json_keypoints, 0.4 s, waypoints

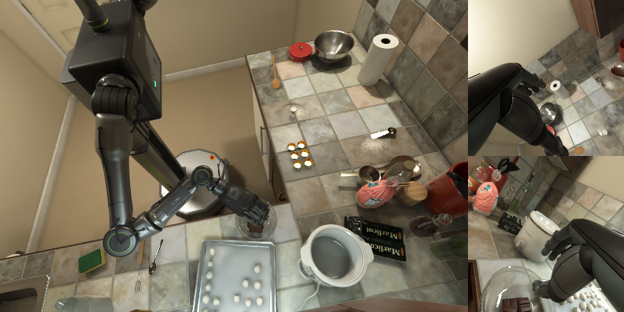R 441 -585 150, 35 -30 -89, 67 -58 46, 50, tips 17 22 148, 25 90 149, 5 90 149, -14 90 145, -32 93 130. L 709 -24 803, 0 0 -100, -100 0 0, 114, tips 18 13 147, 25 -124 148, 5 -124 149, -15 -125 145, -33 -123 122. Camera 421 -823 992, -3 50 -86, 98 -16 -13
{"right": {"points": [399.2, -549.1, 257.0, 417.8, -564.1, 134.3, 464.7, -605.1, 166.4], "thumb": [17.4, 21.8, 147.8], "index": [25.3, 89.7, 148.9], "middle": [4.5, 89.8, 149.3], "ring": [-14.5, 90.1, 144.6], "little": [-32.2, 93.0, 130.3]}, "left": {"points": [709.8, -24.1, 923.2, 642.3, -23.7, 803.5, 776.5, -23.9, 803.0], "thumb": [17.9, 12.6, 147.0], "index": [25.1, -124.1, 148.4], "middle": [4.8, -124.5, 149.1], "ring": [-14.9, -125.1, 144.7], "little": [-33.4, -123.0, 122.4]}}

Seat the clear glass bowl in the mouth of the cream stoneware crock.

{"right": {"points": [314.2, -481.1, 205.5, 342.9, -504.7, 86.2, 387.5, -542.3, 125.0], "thumb": [17.5, 21.7, 147.9], "index": [25.4, 89.5, 148.8], "middle": [4.6, 90.6, 149.2], "ring": [-14.5, 89.8, 144.6], "little": [-32.3, 93.1, 130.3]}, "left": {"points": [709.9, -23.7, 922.6, 642.5, -23.4, 802.8, 776.7, -23.5, 802.5]}}
